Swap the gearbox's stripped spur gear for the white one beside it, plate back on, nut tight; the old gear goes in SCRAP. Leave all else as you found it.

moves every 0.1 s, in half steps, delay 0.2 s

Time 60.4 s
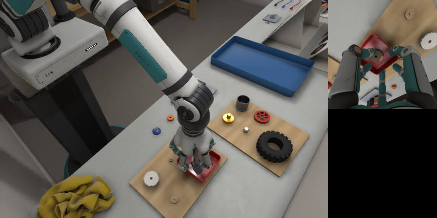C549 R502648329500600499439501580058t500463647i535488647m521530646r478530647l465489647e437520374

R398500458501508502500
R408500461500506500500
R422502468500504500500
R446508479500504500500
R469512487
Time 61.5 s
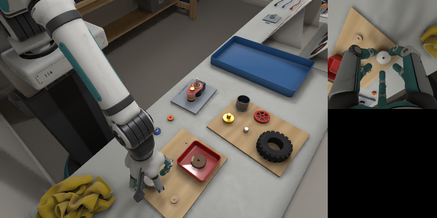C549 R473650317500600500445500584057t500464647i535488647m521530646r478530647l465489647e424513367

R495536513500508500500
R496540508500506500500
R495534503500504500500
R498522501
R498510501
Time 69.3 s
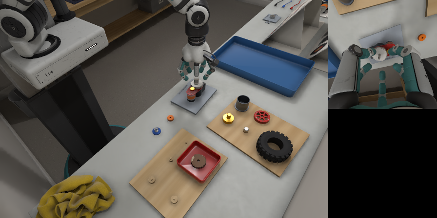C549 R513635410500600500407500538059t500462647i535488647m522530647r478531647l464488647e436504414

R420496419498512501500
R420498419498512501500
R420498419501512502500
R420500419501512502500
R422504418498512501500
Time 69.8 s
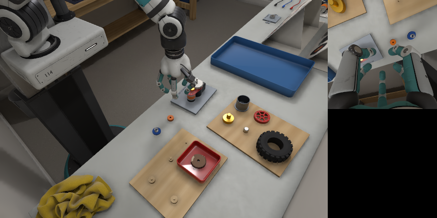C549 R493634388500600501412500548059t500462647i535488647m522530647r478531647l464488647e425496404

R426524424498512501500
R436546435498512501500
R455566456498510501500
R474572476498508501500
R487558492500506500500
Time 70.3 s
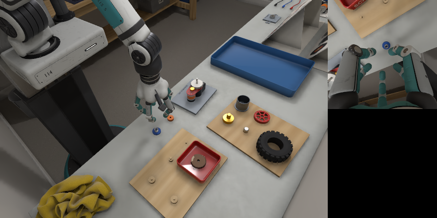C549 R476643370500600500418500557059t500462647i535488647m522530647r478531647l464488647e423497395

R495538496499506498500
R496516498
R497504499
hold
hold
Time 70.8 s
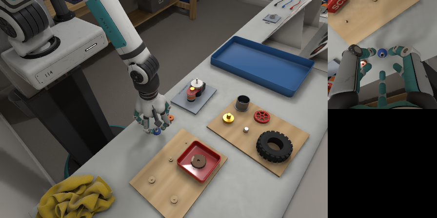C549 R475653369500600500420500561059t500462647i535488647m522530647r478531647l464488647e428502391

R498512501t500504500i496502500m497497500r503496500l504501500
R497526502t500508500i493503500m495494500r505493500l507502500
R497536502t500510500i490504500m494492500r506491500l510503500
R497536499t500506500i494502500m497495500r504495500l505502500
R497532499t500505500i494502500m497495500r503495500l505502500
R497522499t500503499i496501498m498497498r503496498l504502498
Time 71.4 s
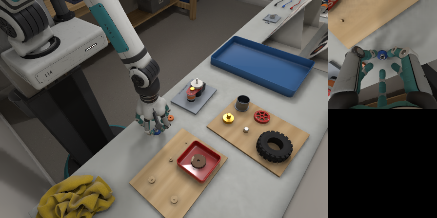C549 R475659369500600500420500561043t500471647i528491647m517524647r483524647l472491647e433506389

Rt500507497i491503496m494493496r506492496l509503496
Rt500501500i499500500m499500500r501499500l501500500
R497498499t500503499i496501499m498497499r503496499l504501499
Rt500505498i492503497m495493497r505493497l507502497
Rt500500501i501500501m501501501r500500501l499500501
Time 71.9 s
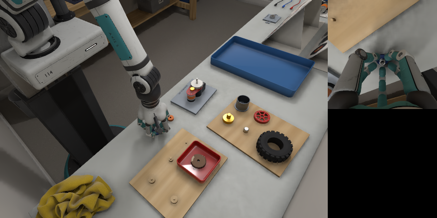C549 R475663369500600500420500561030t500477646i521493645m513519645r487518646l478493645e434508388

R497500499t500501502i500500502m500500502r500500502l499500502
Rt500501502i500500503m501501503r500500503l499500503
R497500499t500504500m499498501r502497501l502501501
Rt500505500i495501500m498497500r503496500l504501500
Rt500505500i495502500m497496500r504495500l505501500
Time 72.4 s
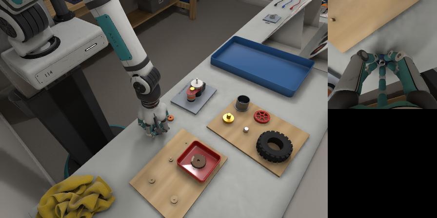C549 R475663369500600500420500561024t500480647i518494647m512517646r489515647l480494646e435509388

Rt500505500i495502499m497496500r503495499l504501500
Rt500505500i495502500m497496500r504495500l504502500
R497496499t500500499i499500499m497496500r501499499l505502500
R497488499t500499499m497496500l505502500
R498474501500498500500t500502499i497501498m499499499r502497498l501500499
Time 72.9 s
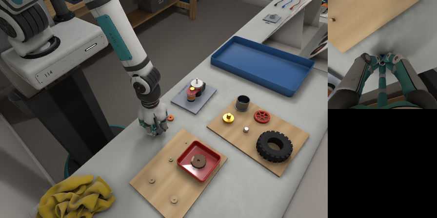C549 R475663369500600500420500561013t500486648i514496648m509512647r492511648l485495647e434508388

R499446503500494500500t500507498i492503496m497496496r505492496l505501496
R505420507500488500500t500510495i487505493m494491493r508488493l510503493
R513404515500486500500t500512494i484505492m492488492r510486491l514504492
R523400526500484500500t500511494
R539410543500482500500l512504493
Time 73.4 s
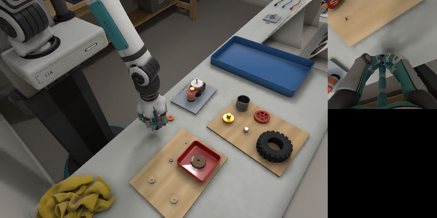C549 R476650370500600500417500556010t500487647i513496647m508511646r493510647l487496646e426499394

R554430558501482502500i485505491
R565456570501484502500
R572478577502484499500
R574492580502482499500
R574496580502482499500
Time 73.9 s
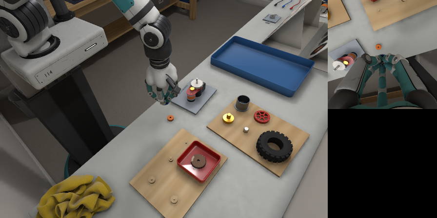C549 R487632383500600499410500544010t500487647i513496647m508511646r493510648l488496646e422494403

R574498580502484499500
R573498578502484499500
R564498572500484500500
R555498562500486500500
R539500543502490499500
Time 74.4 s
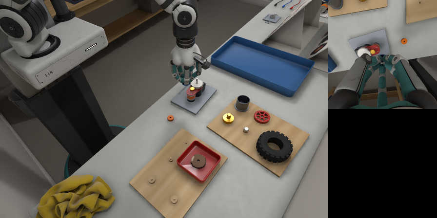C549 R508632404499600500404500529010t500487647i513496647m508511646r493510648l488496646e432500411

R524502527
R511502512501498497500
hold
hold
R497496499
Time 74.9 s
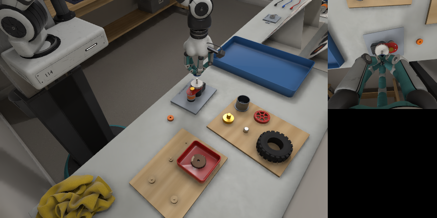C549 R518632415500600500402500521010t500487647i513496647m508511646r493510648l488496646e438505416

R497498499
R497510499
R498522501
R498526501
R496524501r511487490
R496520501
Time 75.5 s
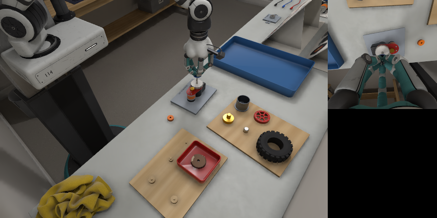C549 R518635415500600500402500521010t500487647i513496647m508511646r493510648l488496646e439507416

R497518499
R497522499
R497528499
R497524499
R497516499
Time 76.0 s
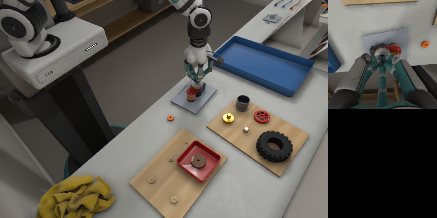C549 R518642415500600500402500521010t500487647i513496647m508511646r493510647l488496646e443511416

hold
R497500499
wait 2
Rt500505498i492503496m496494496r505493496l506501497
R497498499t500499500i499500500m500499500r500499500l501500500
Ri501500500m500501500r500501500l499500500
Rm500501500r500501500
R497498499t500500499i500500499m500501499r500501499l499500499
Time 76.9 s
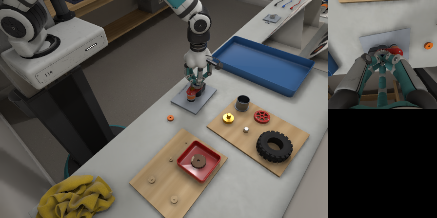C549 R518645415500600500402500521013t500485647i515495648m509512647r492511648l486496646e444512416

Rt500499499i501500499m501501499r499501499
R497496499t500495500i505498500m503504500r497504500l495498500
R497490499t500491500i509497499m505506500r493509499l492497500
R497476499t500490500i510497499m506508500r493509499l489496500
R495462496t500490500i510497500m507509500r493509500l488496501
R478450479500506500500l492497501
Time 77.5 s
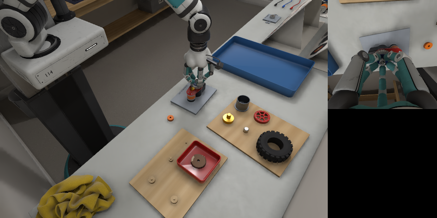C549 R518643415500600500402500521029t500477646i522493646m513518646r487518646l479493646e443510416

R459448458500510500500
R437466436500514500500
R425488423500514500500
R422500418501514502500
R423506419501516502500
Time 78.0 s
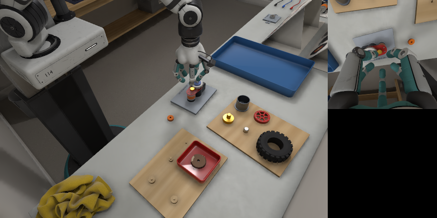C549 R506634402501600500405500530044t500470647i528491647m518524646r483524647l471491647e432501410

R427528426498516501500
R437552436498514501500
R458570456498512501500
R477574477500512500500
R487560492499508498500
